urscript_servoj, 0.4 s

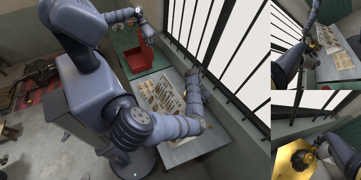R joints 47 13 -62 73 13 -108 115, 577 -150 955, 0 0 -100, 31 -95 0, 14, tips 14 31 125, 24 60 125, 6 61 125, -10 43 56, -22 42 51. L joints 83 71 -81 97 125 -75 -68, 470 296 1188, 0 -7 -100, -1 100 -7, 7, tips 16 -31 125, 16 -62 126, 7 -44 74, -10 -40 66, -21 -39 60. Torso joints 873. Base. Camera 52 -373 1733, 21 57 -79, 85 -51 -14
servoj([0.8265, 0.2253, -1.0798, 1.2759, 0.2276, -1.8931, 2.0111]) # right
rq_move(217) # right
set_thumb([0.014, 0.031, 0.125]) # right
set_index([0.024, 0.060, 0.125]) # right
set_middle([0.006, 0.061, 0.125]) # right
set_ring([-0.010, 0.043, 0.056]) # right
set_little([-0.022, 0.042, 0.051]) # right
servoj([1.4544, 1.2357, -1.4191, 1.6890, 2.1897, -1.3131, -1.1892]) # left
rq_move(237) # left
set_thumb([0.016, -0.031, 0.125]) # left
set_index([0.016, -0.062, 0.126]) # left
set_middle([0.007, -0.044, 0.074]) # left
set_ring([-0.010, -0.040, 0.066]) # left
set_little([-0.021, -0.039, 0.060]) # left
set_torso([0.873])
set_base([0.000, 0.000, 0.0000])

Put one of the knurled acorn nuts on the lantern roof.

servoj([0.8224, 0.3455, -1.1640, 1.4331, 0.2464, -1.7415, 1.8239]) # right
rq_move(189) # right
set_thumb([0.014, 0.025, 0.124]) # right
set_index([0.024, 0.066, 0.125]) # right
set_middle([0.006, 0.066, 0.125]) # right
set_ring([-0.010, 0.042, 0.057]) # right
set_little([-0.021, 0.041, 0.052]) # right
servoj([1.4528, 1.2361, -1.4202, 1.6941, 2.1873, -1.3086, -1.1867]) # left
rq_move(238) # left
set_thumb([0.016, -0.030, 0.125]) # left
set_index([0.017, -0.063, 0.126]) # left
set_little([-0.021, -0.039, 0.059]) # left
set_torso([0.875])
set_base([0.000, 0.000, 0.0006])
